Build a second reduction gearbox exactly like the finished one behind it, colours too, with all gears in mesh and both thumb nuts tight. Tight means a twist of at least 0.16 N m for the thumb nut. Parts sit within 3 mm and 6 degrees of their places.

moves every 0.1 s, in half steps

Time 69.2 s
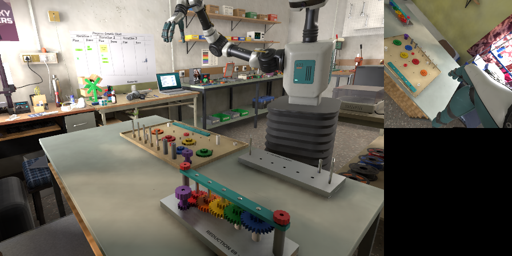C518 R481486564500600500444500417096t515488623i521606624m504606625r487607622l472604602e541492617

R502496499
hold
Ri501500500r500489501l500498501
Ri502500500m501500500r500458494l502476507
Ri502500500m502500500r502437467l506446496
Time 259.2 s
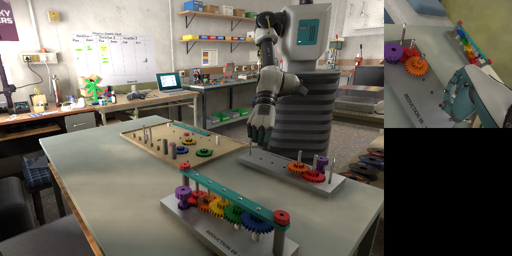C518 R555576416500600499459499409000t518536606i519554608m507545565r490542557l478541552e589542513

R502486504
R502488504
R502490504
R501492502
hold
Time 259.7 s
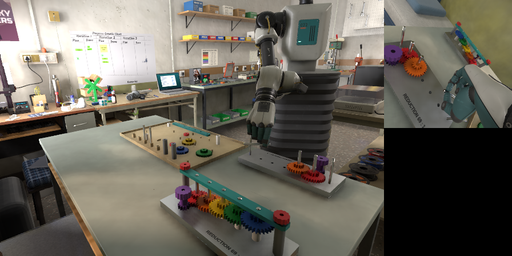C518 R554574416500600499459499409000t518536606i519554608m507545565r490542557l478541552e589541513

hold
hold
R503490501
R503482501
R503470501
R503462501t501503500i501495497
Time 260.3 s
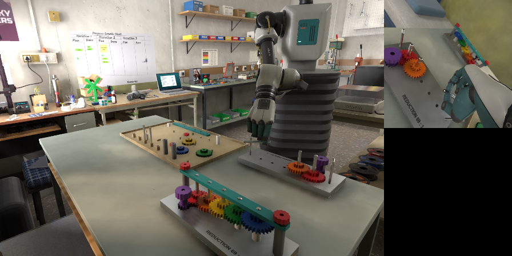C518 R554571416500600499459499409000t518536606i519554608m507545565r490542557l478541552e588541512

R501454502
R501452502
R501450502
R503452501
R503454501
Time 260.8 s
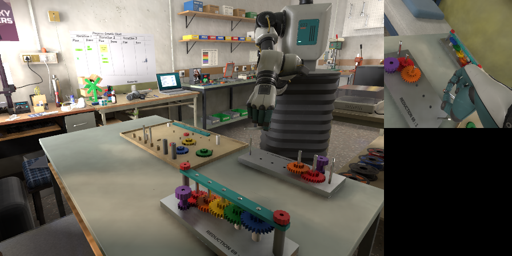C518 R554560416500600499459499409000t518536607i520554608m507545565r490542557l478541552e588539509

R502456499
R500464500
R501476502
R501486502
hold
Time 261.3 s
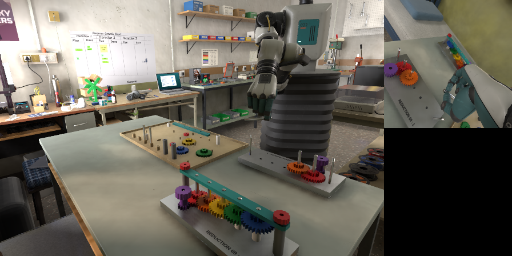C518 R554553416500600499459499409000t518536607i520554608m507545565r490542557l478541552e588537507

hold
hold
B502502499
B508509497
R503496501 B517520493
B527530490
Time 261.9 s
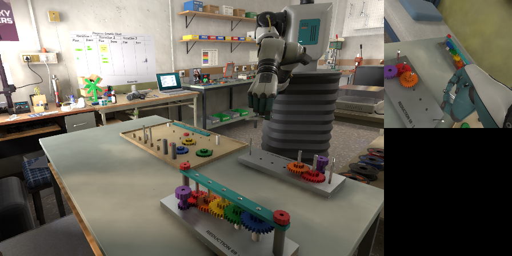C518 R555552414501600499458499409000t518536607i520554608m507545565r490542557l478541552e591537503

R511500491503498501500 B534537487
B539543485
B542546484
B543547484
B541544484
